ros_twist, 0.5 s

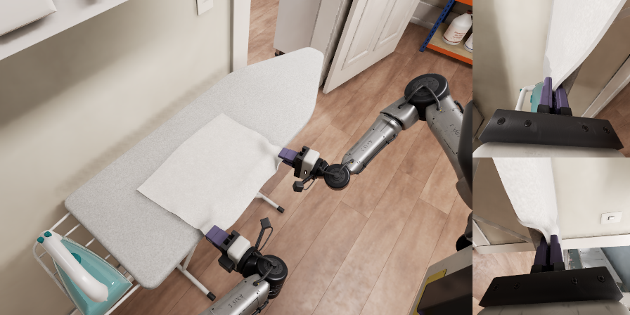R 537 -240 892, 99 11 -10, 10 1 99, 3. L 530 98 905, 99 0 -13, -13 0 -99, 3. Base. Camera 319 291 1640, 35 -46 -81, -78 -63 2

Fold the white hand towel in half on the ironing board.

right_twist: {linear: {x: -0.013, y: -0.002, z: 0.162}, angular: {x: -0.02, y: 0.26, z: -0.18}}
right_gripper: {position: 0.000}
left_twist: {linear: {x: -0.012, y: 0.003, z: 0.210}, angular: {x: 0.00, y: 0.34, z: 0.01}}
left_gripper: {position: 0.000}
cmd_vel: {linear: {x: 0.000, y: 0.000}, angular: {z: 0.000}}
